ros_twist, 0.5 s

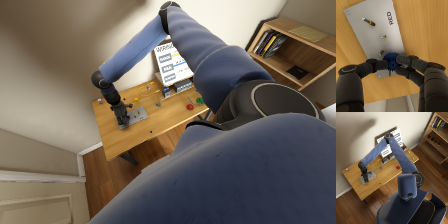R 624 -79 54, 1 1 -100, -84 54 0, 17, tips 0 -21 158, 15 19 160, -15 19 160. Base. Camera 110 -50 795, 40 -34 -85, -65 -76 0

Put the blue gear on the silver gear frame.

twist: {linear: {x: 0.004, y: -0.001, z: -0.009}, angular: {x: -0.01, y: 0.07, z: 0.18}}
gripper: {position: 0.002}
thumb: {thumb_x: 0.000, thumb_y: 0.003, thumb_z: -0.002}
index: {index_x: 0.000, index_y: -0.001, index_z: 0.000}
middle: {middle_x: 0.000, middle_y: 0.000, middle_z: 0.000}
cmd_vel: {linear: {x: 0.000, y: 0.000}, angular: {z: 0.000}}
